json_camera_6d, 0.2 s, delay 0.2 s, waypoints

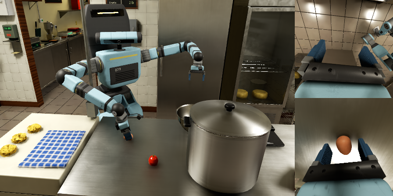R -115 214 1288, 29 85 44, 19 40 -90, 73. L 388 -151 1714, -3 97 24, -98 -7 17, 94. Camera 757, 0 -92 -40
{"right": {"position": [-0.115, 0.214, 1.288], "rotation": [0.939, -0.341, 0.051, 0.193, 0.395, -0.898], "gripper": 0.073}, "left": {"position": [0.388, -0.151, 1.714], "rotation": [-0.181, 0.231, -0.956, -0.983, -0.071, 0.169], "gripper": 0.094}}

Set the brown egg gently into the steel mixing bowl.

{"right": {"position": [-0.109, 0.232, 1.296], "rotation": [0.939, -0.342, 0.051, 0.192, 0.394, -0.899], "gripper": 0.073}, "left": {"position": [0.388, -0.151, 1.714], "rotation": [-0.181, 0.231, -0.956, -0.983, -0.071, 0.169], "gripper": 0.094}}
